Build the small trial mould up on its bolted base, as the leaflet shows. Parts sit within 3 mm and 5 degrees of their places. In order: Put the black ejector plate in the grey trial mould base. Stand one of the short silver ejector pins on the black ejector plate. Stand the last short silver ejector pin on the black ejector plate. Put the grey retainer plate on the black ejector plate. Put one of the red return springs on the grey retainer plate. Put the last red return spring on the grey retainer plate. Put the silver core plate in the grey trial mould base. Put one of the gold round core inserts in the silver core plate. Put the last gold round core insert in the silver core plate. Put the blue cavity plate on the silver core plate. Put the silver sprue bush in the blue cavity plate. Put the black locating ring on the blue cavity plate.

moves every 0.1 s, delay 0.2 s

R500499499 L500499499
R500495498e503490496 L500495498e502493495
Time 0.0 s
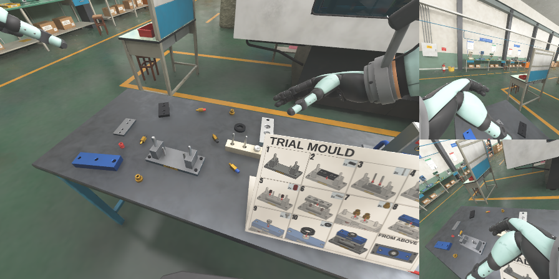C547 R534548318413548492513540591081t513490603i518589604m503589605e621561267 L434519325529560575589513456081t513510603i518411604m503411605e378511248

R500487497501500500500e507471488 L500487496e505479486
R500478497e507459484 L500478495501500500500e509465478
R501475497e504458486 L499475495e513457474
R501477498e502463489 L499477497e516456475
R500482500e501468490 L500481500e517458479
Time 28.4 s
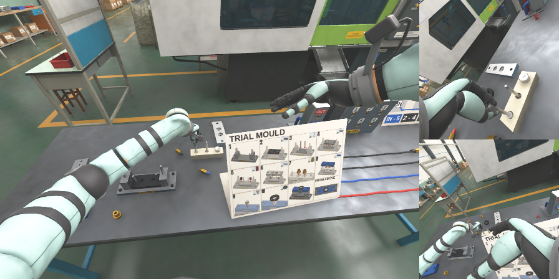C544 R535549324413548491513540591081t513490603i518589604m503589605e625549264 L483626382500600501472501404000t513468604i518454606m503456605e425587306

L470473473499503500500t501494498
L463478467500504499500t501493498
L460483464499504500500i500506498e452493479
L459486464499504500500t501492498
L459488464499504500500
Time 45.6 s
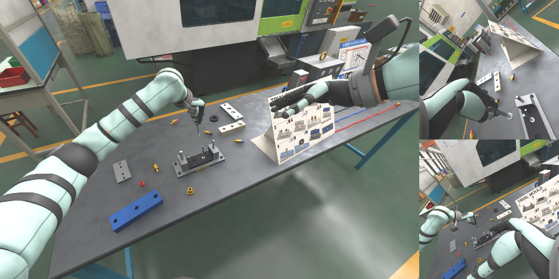C544 R535549324413548491513540591081t513490603i518589604m503589605e624549264 L489597376500600500441500419000t513469605i518460605m503455606e422576310

L489538489
L489541488500499500500
L490540489
L492533492
L495524495
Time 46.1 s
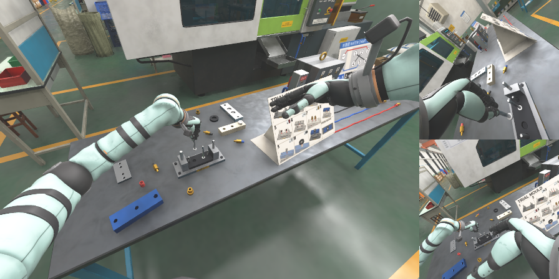C544 R535549324413548491513540591081t513490603i518589604m503589605e625549264 L484618371500600500442500418000t513469605i518460605m503455606e416588303

L497512497
hold
hold
L500498499
hold
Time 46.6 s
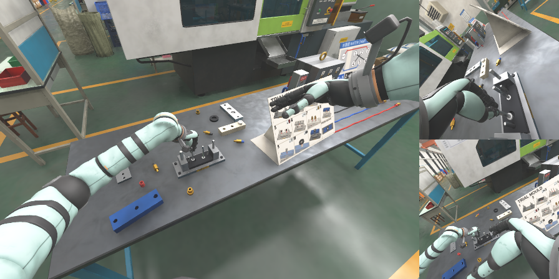C544 R535549324413548491513540591081t513490603i518589604m503589605e625549264 L482627370500600500442500418000t513469605i518460605m503455606e415591300

hold
L502500498502500500500
L504501498505500501500
L503501498
hold
hold
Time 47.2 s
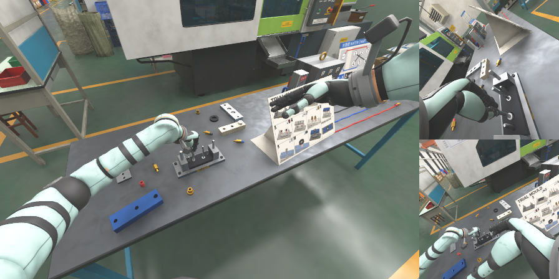C544 R535549324413548491513540591081t513490603i518589604m503589605e625549264 L483628370499600504442503418000t513469605i518460605m503455606e415592300

L500498499
hold
hold
L499502499
L499505499
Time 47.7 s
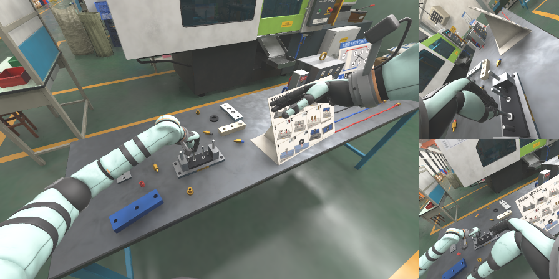C544 R535549324413548491513540591081t513490603i518589604m503589605e625549264 L483628370499600504442503418000t513469605i518460605m503455606e416592300

L500503499
hold
hold
L499499499t499497499i500501500m501503499
Lt500499500m500501500
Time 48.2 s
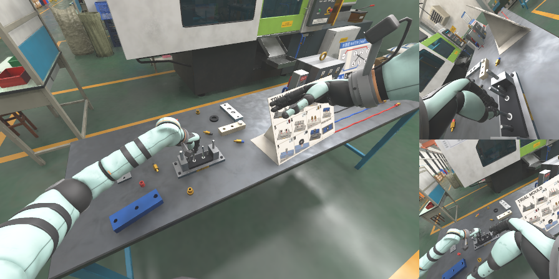C544 R535549324413548491513540591081t513490603i518589604m503589605e625549264 L483630370499600504442503418000t513469605i518460605m503455606e416593299

Lt500501500i500499500m500499500
Lt500501500m500499500
Lt500502500i500495501m500498500
Lt500503500i500495501m500497500
Lt500505500i501490501m500493500
Lt500510500i501484501m500489500
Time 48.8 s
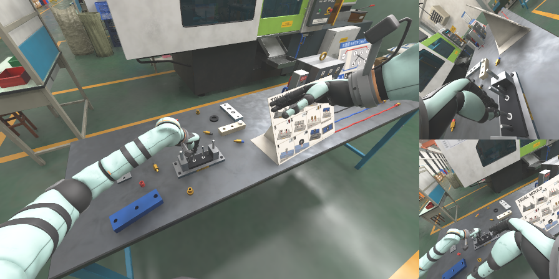C544 R535549324413548491513540591081t513490603i518589604m503589605e625549264 L483630370499600504442503418002t513471605i518460605m503453606e416593299

Lt500508500i500483501m500490500
Lt500505499i500488499m500494499
Li499495499
hold
Li500499500
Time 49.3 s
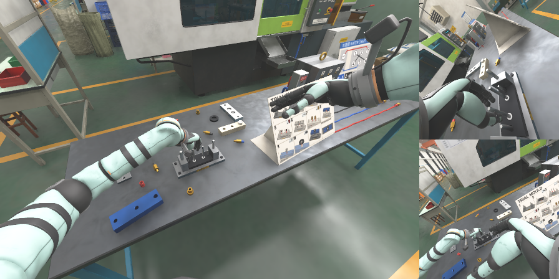C544 R535549324413548491513540591081t513490603i518589604m503589605e625549264 L483630370499600504442503418025t513480605i518443605m503442605e416593299

hold
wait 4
L500489499t500506500i500493500m500493500
L497478499t500512500i500488500m500488500
L487471498500502500500t500516500i500483500m500483500
L474470496500504500500t500517500i500484500m500483500
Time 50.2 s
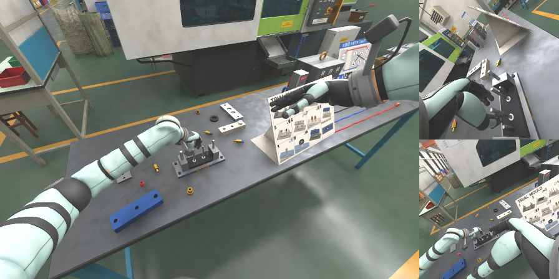C544 R535549324413548491513540591081t513490603i518589604m503589605e625549264 L483625370499600505442503418036t513485604i518436605m503436605e415591300

L460480495499505500500i500489500
L450493494499506500500
L446502493499507499500
L445507494499508499500
L447510494499509500500
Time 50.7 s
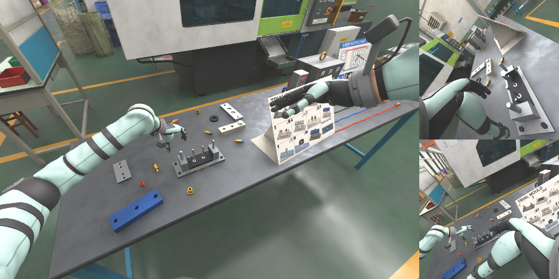C544 R535549324413548491513540591081t513490603i518589604m503589605e625549264 L461618367500600504434503425070t513502604i518420605m503419605e398586294

L448511494498509500500e481500481
L448512494498509500500
L448514494499508500500
L449515494499508501500
L450516494499508501500
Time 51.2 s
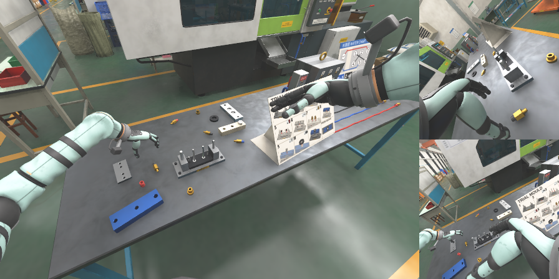C544 R535549324413548491513540591081t513490603i518589604m503589605e625549264 L432625365501600502423502437070t513502604i518420605m503419605e387585283

L450517494499507500500
L453519494499506500500
L465520495500505501500
L477518497500503501500
L489510498
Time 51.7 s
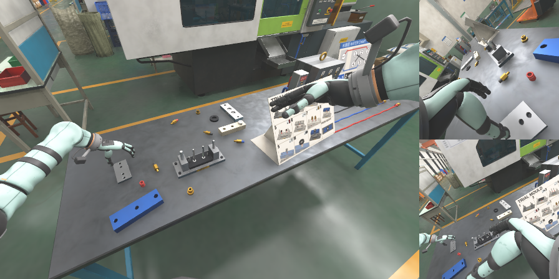C544 R535549324413548492513540591081t513490603i518589604m503589605e625549264 L407636363502600501415502447070t513502604i518420605m503419605e386587280

L498502499
hold
hold
hold
hold
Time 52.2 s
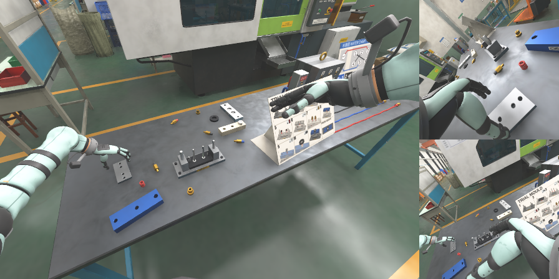C544 R535549324413548491513540591081t513490603i518589604m503589605e625549264 L404639362501600500415501448070t513502604i518420605m503419605e387587280

hold
L501498499
hold
L501498499
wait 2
L501507498
L501515497
L500518497
L500518497
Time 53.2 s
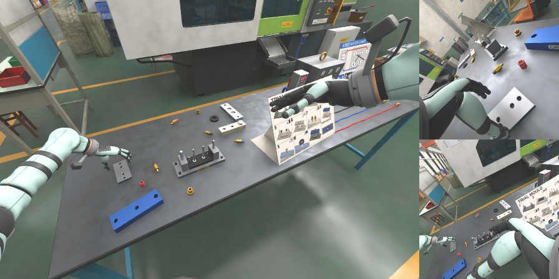C544 R535549324413548491513540591081t513490603i518589604m503589605e625549264 L404643362501600500415501448070t513502604i518420605m503419605e388589280

L500514498
L501509499
L501504499
hold
hold
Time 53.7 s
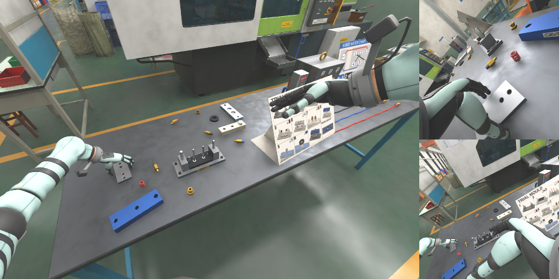C544 R535549324413548491513540591081t513490603i518589604m503589605e625549264 L404650362501600500415501448070t513502604i518420605m503419605e390592281

hold
L500499499t500493500i500505500m500505500
hold
Lt500493500i500505500m500505500
Lt500494500i500505500m500505500
Lt500494500i500505500m500505500
Lt500499500i500505500m500505500
